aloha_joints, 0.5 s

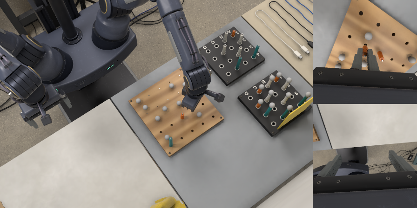R joints -11 4 4 94 -20 87 16, 385 -225 1059, 0 0 -100, 0 -100 0, 110. L joints -5 41 -4 77 -20 65 36, 559 216 868, 0 0 -100, 43 -90 0, 11. Torso joints 429. Base. Camera 939 -141 2063, -36 19 -92, 56 83 -5
[-0.089, 0.716, -0.064, 1.336, -0.341, 1.130, 0.637, 0.10, -0.185, 0.071, 0.067, 1.642, -0.343, 1.522, 0.286, 1.00, 0.429, 0.000, 0.000, 0.000]

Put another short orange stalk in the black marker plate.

[-0.018, 0.504, -0.082, 1.449, -0.335, 1.191, 0.515, 0.00, -0.185, 0.072, 0.067, 1.642, -0.343, 1.522, 0.285, 1.00, 0.429, 0.000, 0.000, 0.000]
